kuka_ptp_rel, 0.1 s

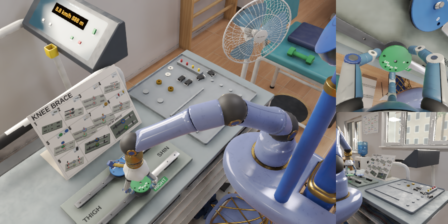R joints -71 46 -24 77 18 63 134, 368 450 67, 0 -5 -100, 2 -100 5, 72, tips 0 -36 146, 42 24 147, -42 25 146. Torso joints 538. Base. Camera -133 888 1138, 44 -53 -72, -76 -65 1

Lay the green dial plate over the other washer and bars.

PTP_REL {A1 0.02, A2 0.10, A3 0.04, A4 0.04, A5 0.03, A6 -0.14, A7 -0.01}
GRIP(57.6)
